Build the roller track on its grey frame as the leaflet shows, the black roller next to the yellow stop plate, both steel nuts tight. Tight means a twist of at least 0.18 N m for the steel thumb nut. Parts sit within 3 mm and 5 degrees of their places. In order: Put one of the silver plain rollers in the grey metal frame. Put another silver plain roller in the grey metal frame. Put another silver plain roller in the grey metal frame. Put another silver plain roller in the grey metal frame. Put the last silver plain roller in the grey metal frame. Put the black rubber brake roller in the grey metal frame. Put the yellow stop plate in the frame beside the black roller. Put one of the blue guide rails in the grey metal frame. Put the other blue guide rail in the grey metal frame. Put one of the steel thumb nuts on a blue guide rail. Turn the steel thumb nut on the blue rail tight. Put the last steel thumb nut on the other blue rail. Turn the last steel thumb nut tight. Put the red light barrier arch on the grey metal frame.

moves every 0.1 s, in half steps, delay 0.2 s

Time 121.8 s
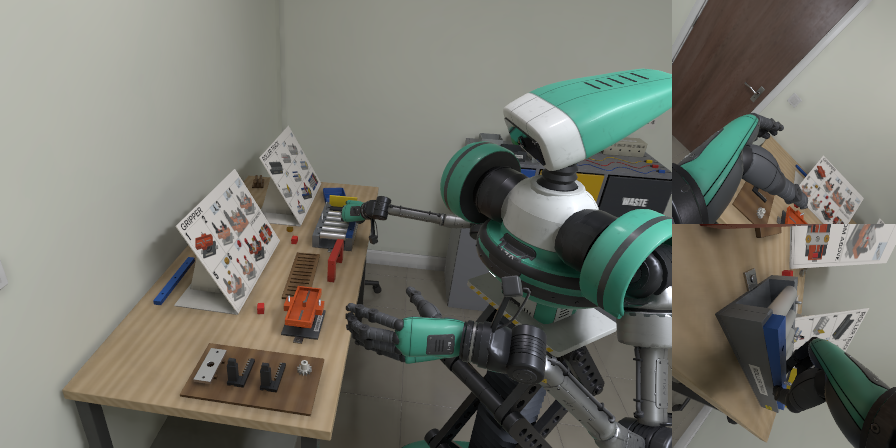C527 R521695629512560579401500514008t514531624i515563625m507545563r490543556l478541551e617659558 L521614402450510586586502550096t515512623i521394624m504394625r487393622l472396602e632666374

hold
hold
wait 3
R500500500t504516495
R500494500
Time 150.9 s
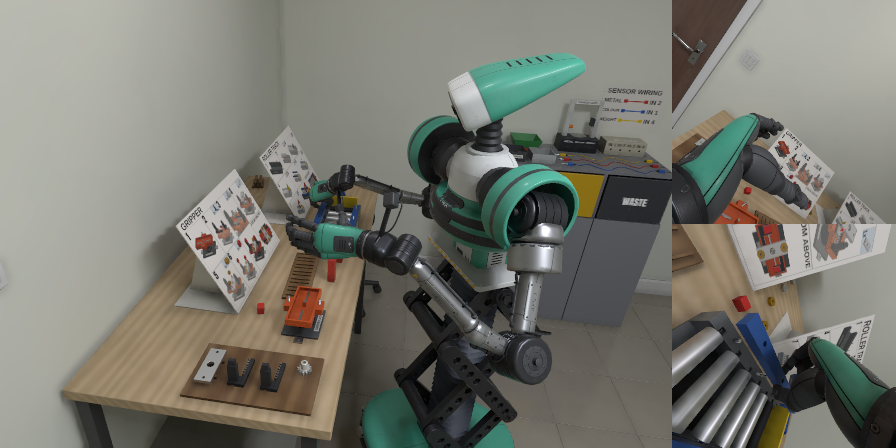C527 R493684634513577562401506513007t516532624i515564625m507545563r490543556l478542551e590668614 L492614475465510593594502535096t515512623i521394624m504394625r487393622l472396602e596666427

R500498500
hold
hold
hold
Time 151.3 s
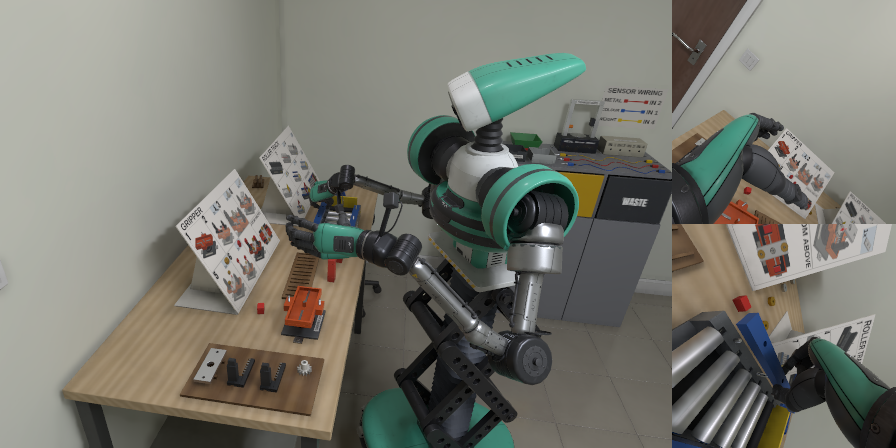C527 R493684634513577562401506514007t516532624i515564625m507545563r490543556l478542551e590668614 L492614475465510593594502535096t515512623i521394624m504394625r487393622l472396602e596666427

hold
R502498501
hold
hold
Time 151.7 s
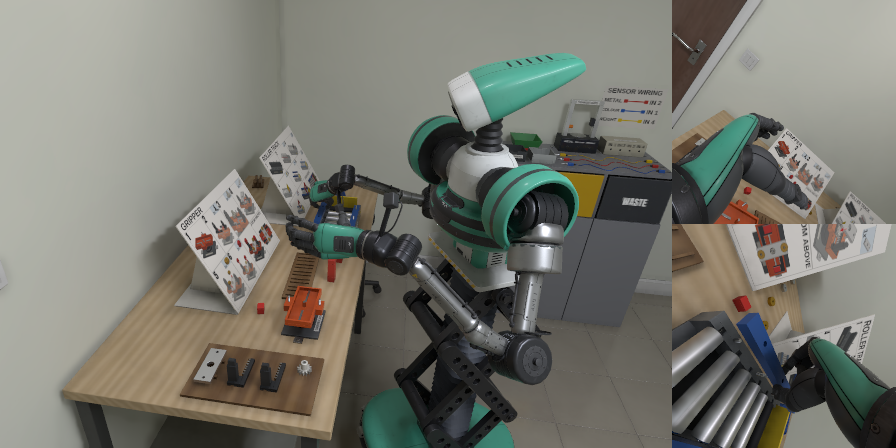C527 R493684634513577562401506514007t516532624i515564625m507545563r490543556l478542551e590668614 L492614475465510593594502535096t515512623i521394624m504394625r487393622l472396602e596666427

hold
R500502500
R499504502500502500500
R497506501
R497506501
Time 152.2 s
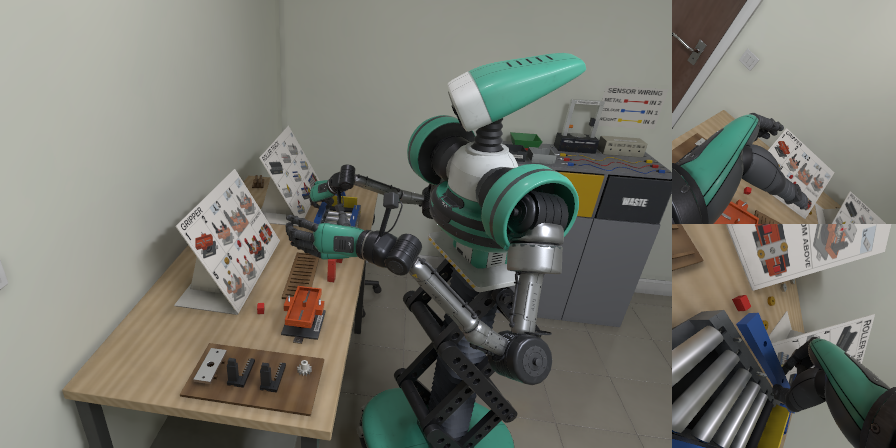C527 R493684634514577562401506514007t516532624i515564625m507545563r490543556l478542551e591668614 L492614475465510593594502535096t515512623i521394624m504394625r487393622l472396602e596666427

R497504501501500498500
hold
hold
hold
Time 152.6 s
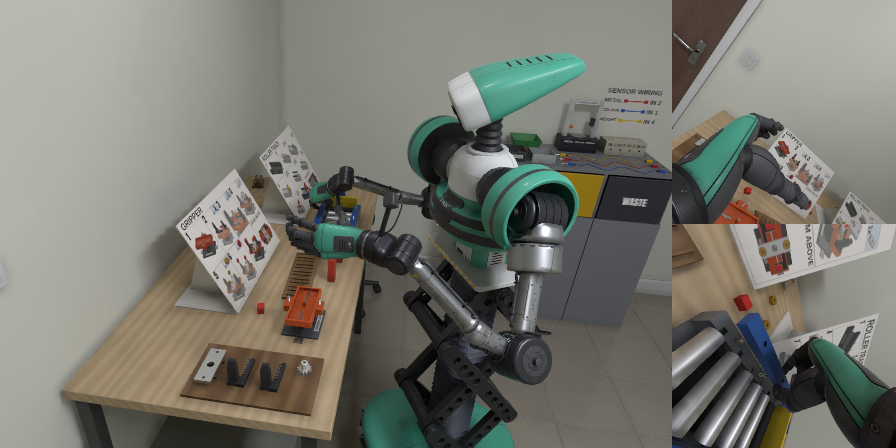C527 R493685634515577562401507514007t516532624i515564625m507545563r490543556l478542551e590668614 L492614475465510593594502535096t515512623i521394624m504394625r487393622l472396602e596666427

hold
R500502500
R500506500
R500510500
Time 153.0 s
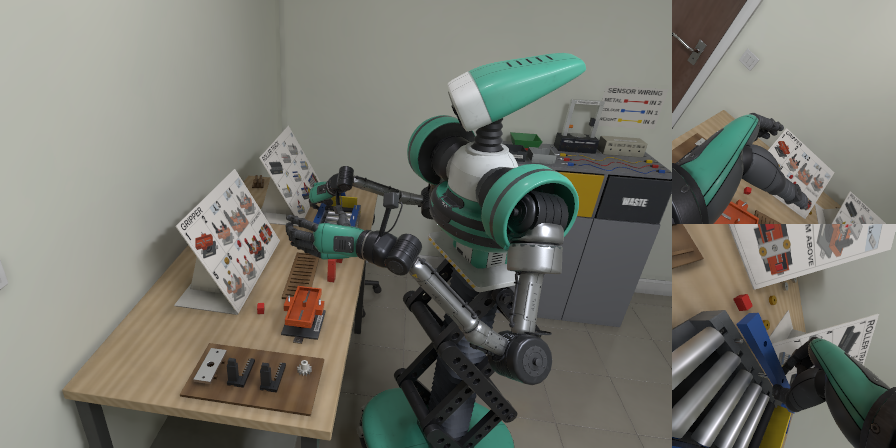C527 R493685634515577562401507514007t516532624i515564625m507545563r490543556l478542551e590668614 L492614475465510593594502535096t515512623i521394624m504394625r487393622l472396602e596666427

R500512500t500516495
R500512500
R501510498
R501506498
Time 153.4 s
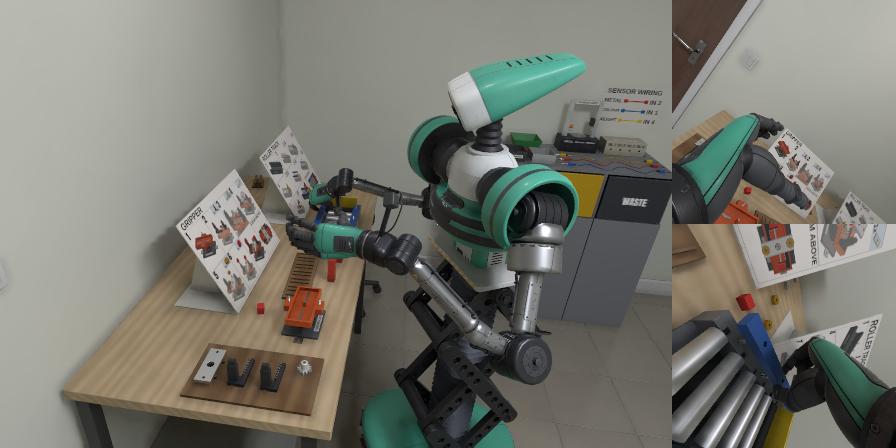C527 R493688635515577562401507515007t515533624i515564625m507545563r490543556l478542551e590668613 L492614475465510593594502535096t515512623i521394624m504394625r487393622l472396602e596666427

hold
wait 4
R499500502
R499500502502502501500
hold
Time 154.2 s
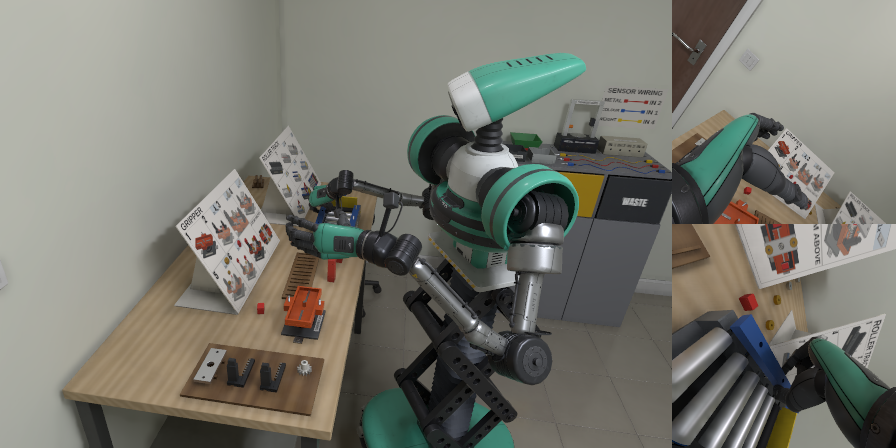C527 R493689634515577562401507515007t515533624i515564625m507545563r490543556l478542551e591668613 L492614475465510593594502535096t515512623i521394624m504394625r487393622l472396602e596666427

R499498502500502500500
R499500502500502500500
R499502502500502500500
R500506500
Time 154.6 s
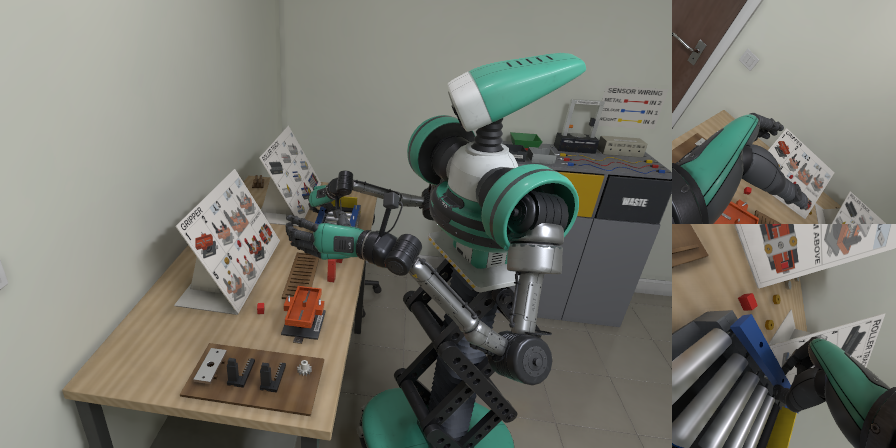C527 R493689634515577562401507516007t515533624i515564625m507545563r490543556l478542551e590669613 L492614475465510593594502535096t515512623i521394624m504394625r487393622l472396602e596666427

R502506501
R502506501t502516495i502485496
hold
R499502502
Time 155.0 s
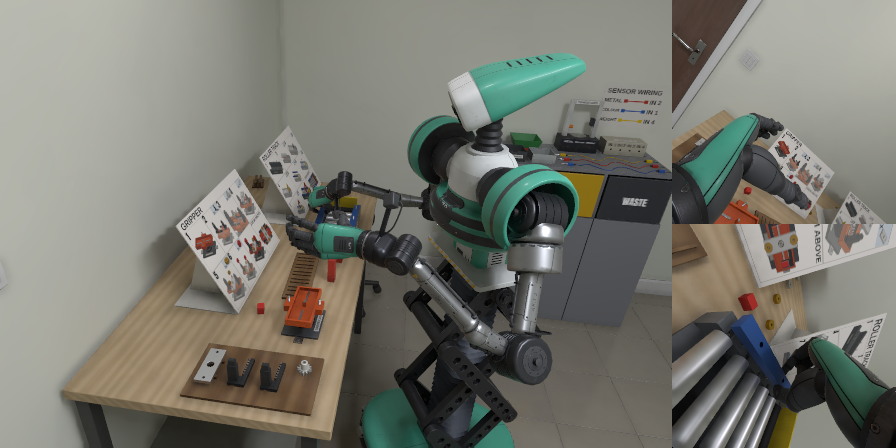C527 R493690634516577562402507516007t515533624i515564625m507545563r490543556l478542551e590669613 L492614475465510593594502535096t515512623i521394624m504394625r487393622l472396602e596666427

hold
hold
hold
R499506502
R499512502
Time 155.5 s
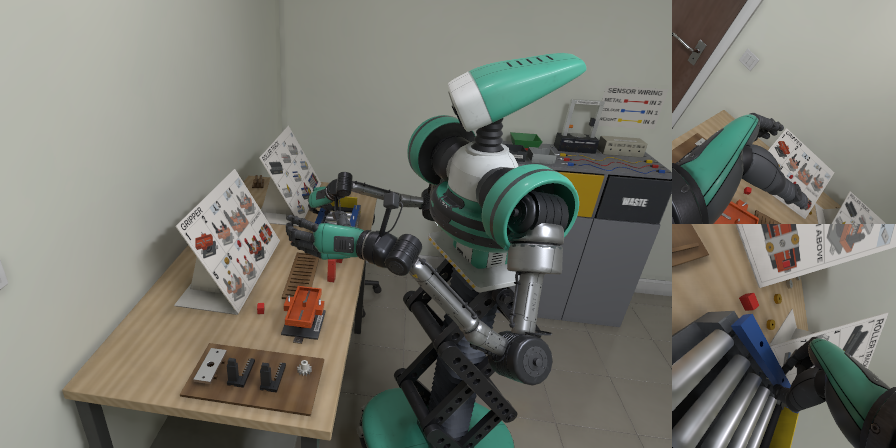C527 R493690634516577562402507516007t515533624i515564625m507545563r490543556l478542551e590669613 L492614475465510593594502535096t515512623i521394624m504394625r487393622l472396602e596666427

R502518501
R500520500
R500518500
R499512502
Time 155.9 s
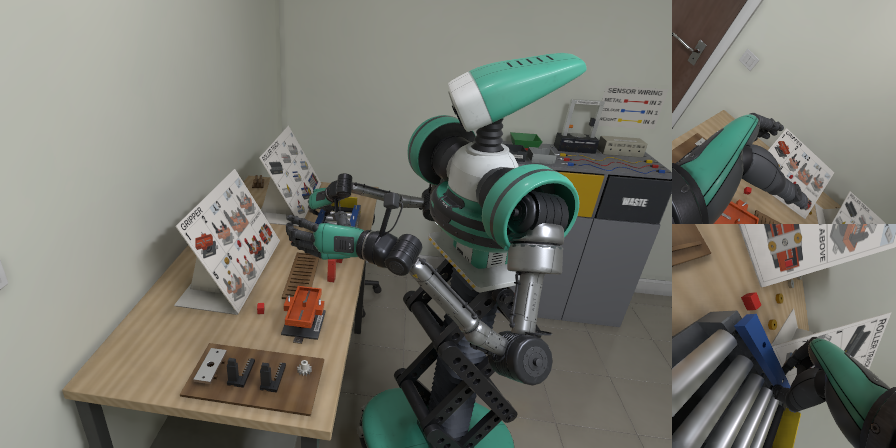C527 R493692634516577562402507516007t515533624i515564625m507545563r490543556l478542551e591669612 L492614475465510593594502535096t515512623i521394624m504394625r487393622l472396602e596666427

R500506500
hold
hold
hold
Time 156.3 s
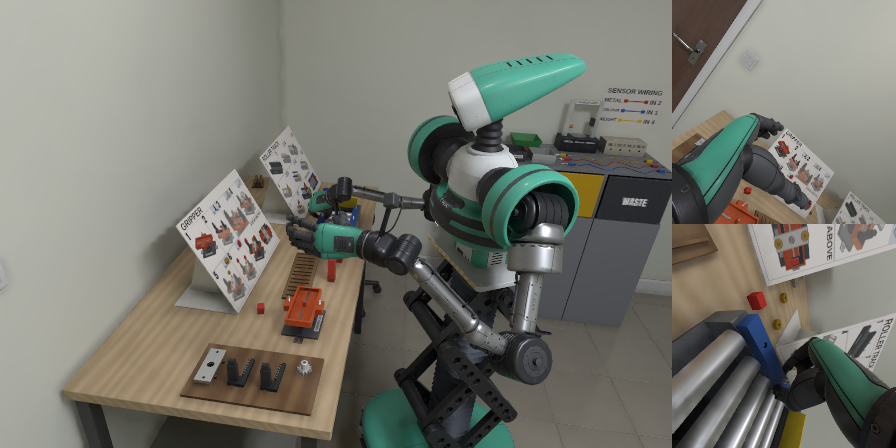C527 R493694634516577562402507516007t515533624i515564625m507545563r490543556l478542551e591669612 L493614475465510593594502535096t515512623i521394624m504394625r487393622l472396602e596666427

hold
R499502502t501508498i501492498
Rt500499500i500499500
Ri500501500
Rt500499500i500502500
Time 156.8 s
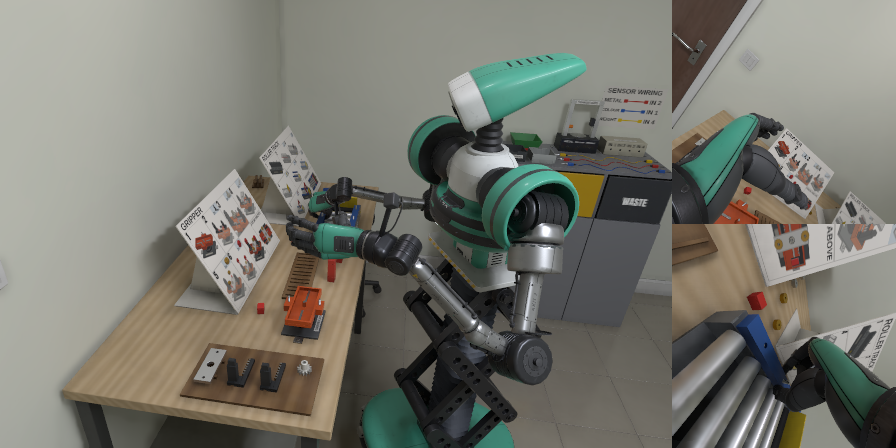C527 R493694634515577562402507516008t515531624i515564626m507545563r490543556l478542551e591669612 L492614475465510593594502535096t515512623i521394624m504394625r487393622l472396602e596666427

Rt500499500i500502500
Rt500498500i500503500
R500500500t500493500i500505500m500498503r500499504l500499503
Ri500504500m500498507
Rm500499508r500498507l501498506
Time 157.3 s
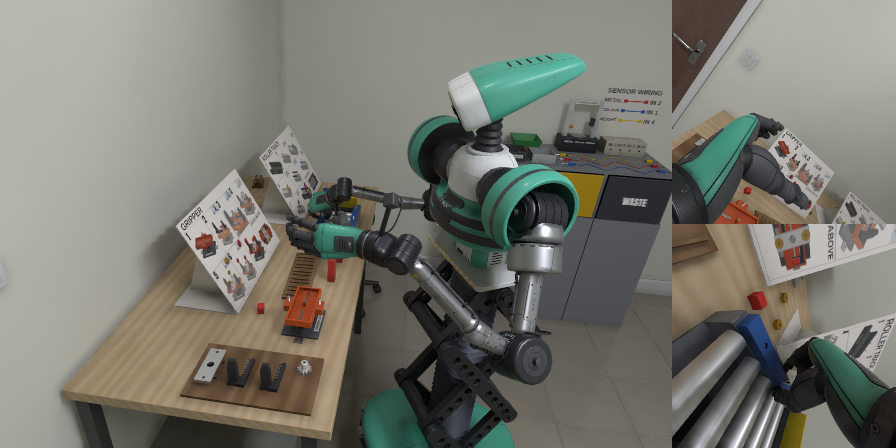C527 R492695635516577562402507516012t514529624i515568626m507545563r490543556l478542551e591669612 L492614475465510593594502535096t515512623i521394624m504394625r487393622l472396602e596666427

Rm500500506l500499503
R500490500m500500505r500500504l500500503
R500474500m500500502r500500502l500500502
R500448500m500500502r500500502
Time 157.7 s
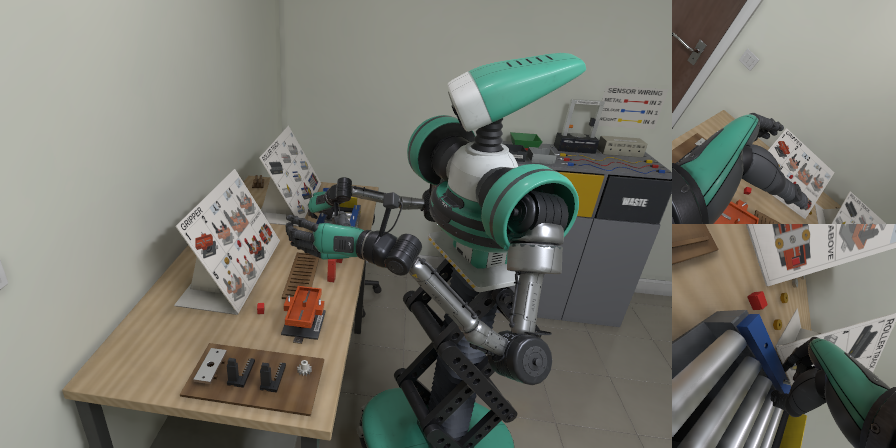C527 R492695635516577562402507516019t514523624i515571626m507543571r490541563l478540556e591669612 L492614475465510593594502535096t515512623i521394624m504394625r487393622l472396602e596666427

R500424500t501500500
R500416500r500500502l501500501
R500424500
R500448500
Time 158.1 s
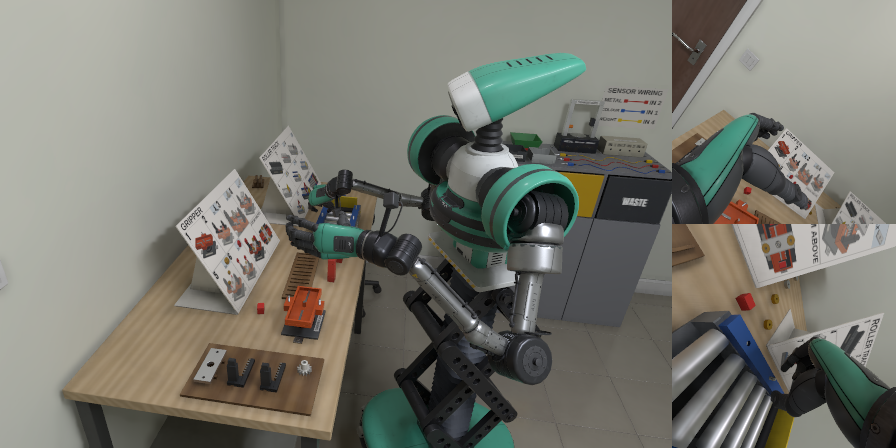C527 R493683634515577562402506516019t515523624i515571626m507543573r490541565l478540558e588669614 L492614475465510593594502535096t515512623i521394624m504394625r487393622l472396602e596666427

R500474500l500499501
hold
hold
hold
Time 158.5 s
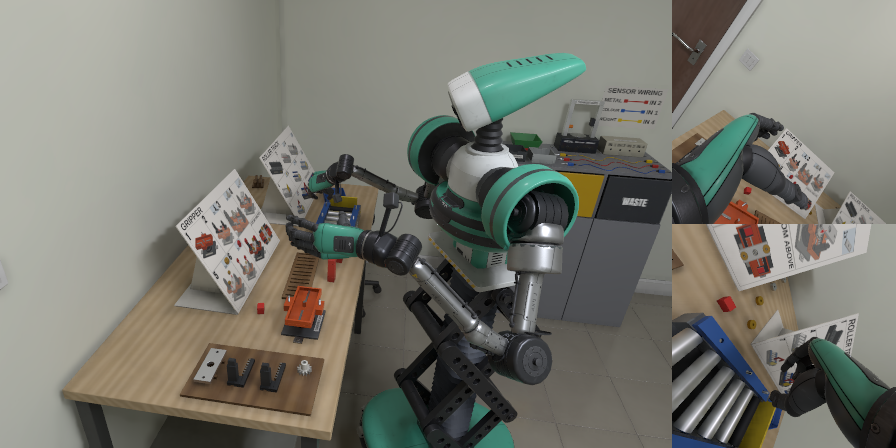C527 R493675634515577562402507516019t515523624i515571626m507543574r490541566l479539559e585668615 L492614475465510593594502535096t515512623i521394624m504394625r487393622l472396602e596666427

Rt500499500i500501500m499500501
Rt500492502i501510502m499501510
Rt500479502i503521502m498514535
Rt500471499i507528499m499544548
Rt500473497i506521497m499558539
Ri506514497m502543517
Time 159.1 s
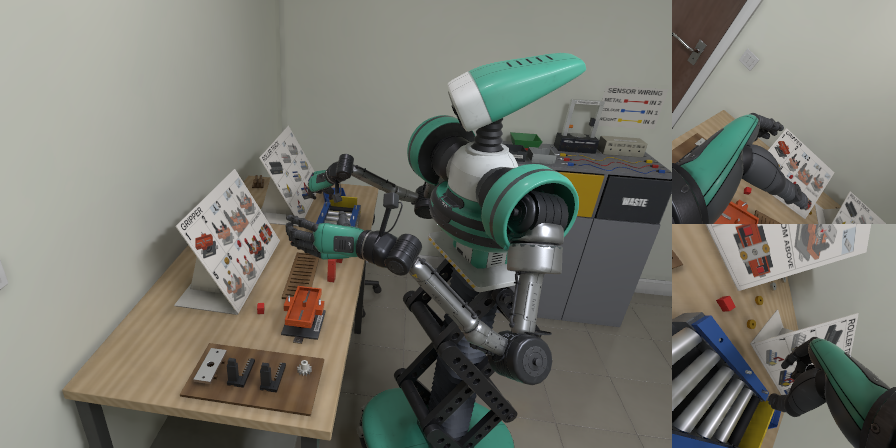C527 R493675634516577562402507516043t515509626i517588628m505548598r490541566l478539560e585668615 L492614475465510593594502535096t515512623i521394624m504394625r487393622l472396602e596666427

Rm502524501
Rm501510499
hold
R491500495498500503500t500505501i500494500m500492500
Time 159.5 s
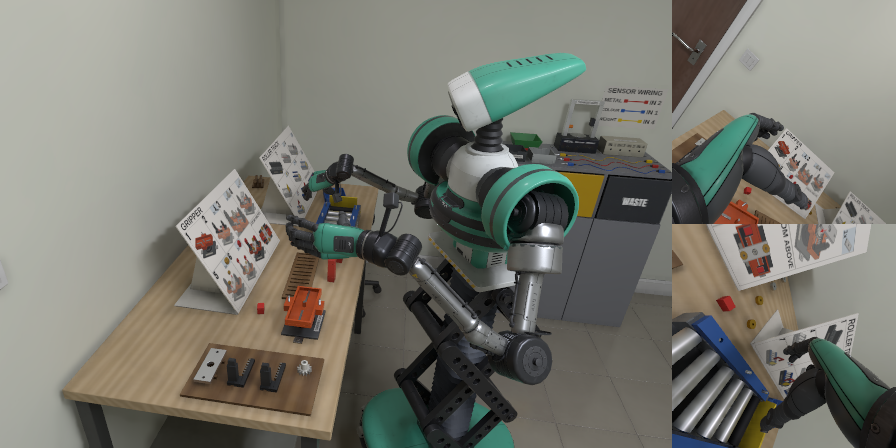C527 R493675634516577562402507516096t515488623i524605625m506602625r490541566l478539560e585668615 L492614475465510593594502535096t515512623i521394624m504394625r487393622l472396602e596666427

R473498486493500508500t500511502i500489501m500488500
R447500475486500515500t500515501i500488500m500488500
R423502468481502521500t500513500i500489500m500489500
R409508469478502524500t500510500i500489500m500488500
